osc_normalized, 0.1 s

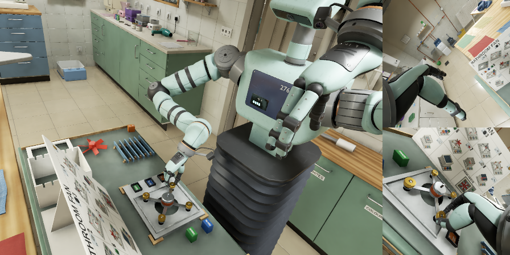R 362 -109 903, 0 0 -100, 100 -3 0, 6, tips 16 27 104, 13 53 105, 6 38 53. L 511 269 1368, 0 0 -100, -100 0 0, 81, tips 13 10 103, 18 -89 104, 3 -90 105. Base. Camera 797 367 1512, -62 -60 -51, -75 65 14

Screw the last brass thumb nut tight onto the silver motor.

[0.001, 0.001, 0.006, 0.011, -0.007, -0.166, 1.00, 0.000, 0.000, 0.000, 0.000, 0.000, 0.000, 0.000, 0.000, 0.000, 0.000, 0.000, 0.000, 0.000, 0.000, 0.000, -1.00, 0.000, 0.000, 0.000, 0.000, 0.000, 0.000, 0.000, 0.000, 0.000, 0.000, 0.000, 0.000]
